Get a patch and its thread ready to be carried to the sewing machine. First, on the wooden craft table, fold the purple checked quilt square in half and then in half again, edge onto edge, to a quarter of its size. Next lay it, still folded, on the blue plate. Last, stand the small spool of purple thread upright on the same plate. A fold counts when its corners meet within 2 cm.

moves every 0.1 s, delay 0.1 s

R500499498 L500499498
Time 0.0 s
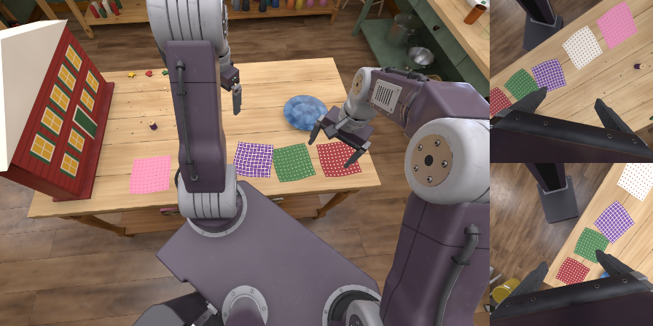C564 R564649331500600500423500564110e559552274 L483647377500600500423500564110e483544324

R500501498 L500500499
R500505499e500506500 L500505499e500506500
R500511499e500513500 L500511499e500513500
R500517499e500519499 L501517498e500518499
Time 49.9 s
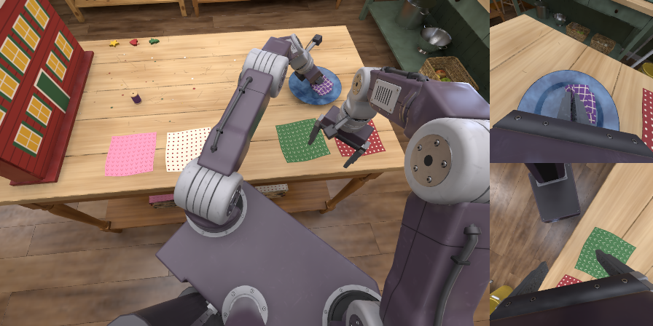C564 R563649331500600500423500564110e559552274 L577668424560575529543500410006e512592350

L500497498500500500495
hold
L500496499
L500490499
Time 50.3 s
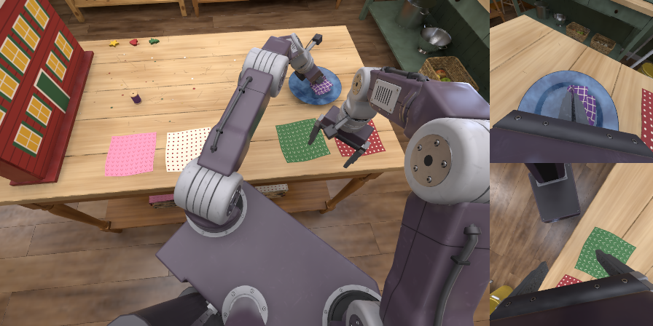C564 R563649331500600500423500564110e559552274 L577668424560575528543500410003e512591350

L500481499
L500470498
L500465497
L500475498
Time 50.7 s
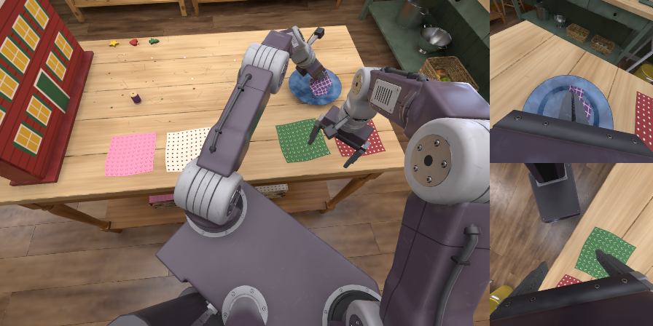C564 R563649331500600500423500564110e559552274 L577659424560574529543500410003e511584349

hold
hold
hold
hold
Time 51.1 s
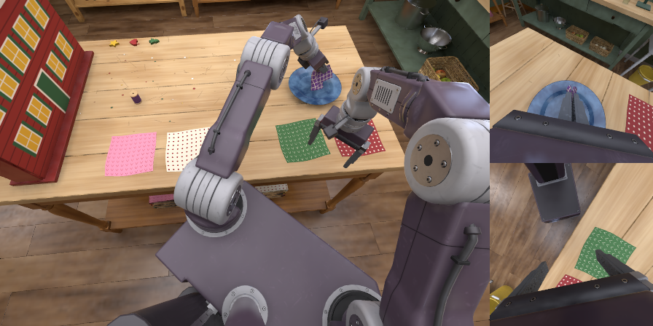C564 R563649331500600500423500564110e559552274 L577655424560575528543500410003e511584348

L500498498
R500499498500500500490
R500496501501504505500 L500490498
R499491506503510512480 L500476498
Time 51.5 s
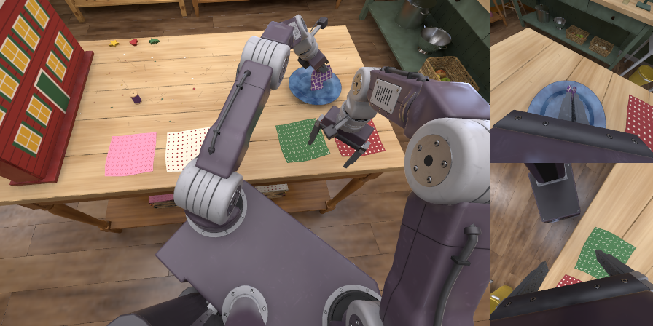C564 R563649331500600500423500564110e559552274 L577654424560575529543500410003e511584349

R499487509504515516500 L494468489499503500500
R499485509504516518490 L484469474499509499500
R498485509503516519500 L476471464498513498500
R497485509501515519490 L474472461498514498500
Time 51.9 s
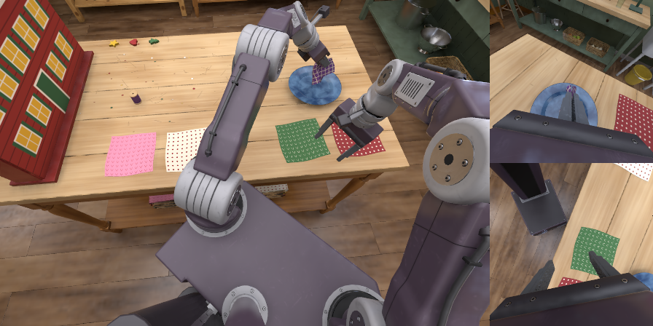C564 R562644335477597507442480579080e566552273 L572642417563574524536499407003e505569344

R498485510500514519500 L475473461498515498500
R499486509500514520490 L475473461498515497500
R499485509499514520500 L475473461498515496500
R499484509498514520491 L475472461498514496500
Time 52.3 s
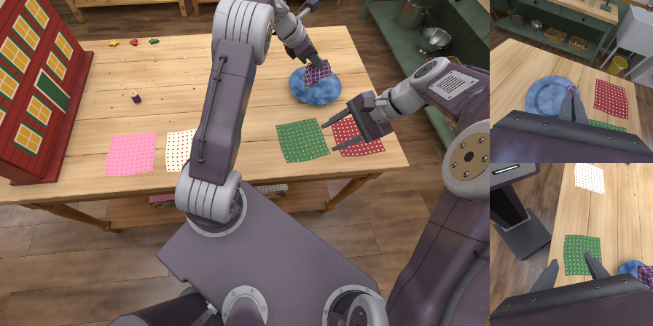C564 R562638339453587515468467589060e574555274 L561631402569571510517497401003e497557337

R499484509497513521500 L474472461499514496500
R499484508496512521493 L474472461499514495500
R500484508495511521500 L475472461499514494500
R500484509494511521500 L475472461499514494500
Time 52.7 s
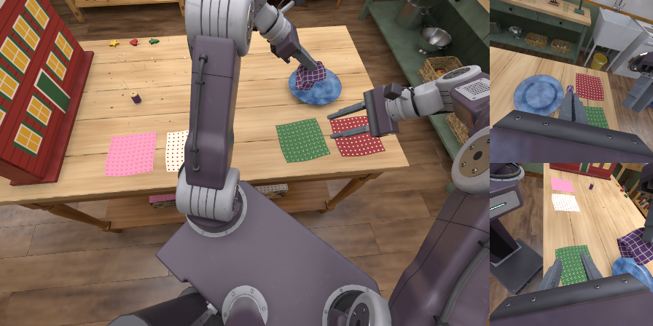C564 R561631344432570522495466594044e581561276 L550619386575566496498496400003e489548330

R500484509494510522500 L475472461499514494500
R500483508494509522500 L474472462500514493500
R500483508493508522500 L474472462500513492500
R500483508492507522500 L474471462500513492500
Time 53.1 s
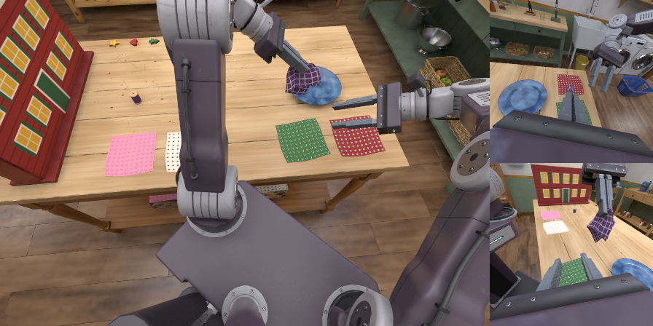C564 R562625347418551526516476596044e587567278 L541609373578560484482497402003e485544324

R500483508492506522500 L481478471500510494500
R501483508491505522500 L491490485
R501488506493503517500
R500495502497502509500
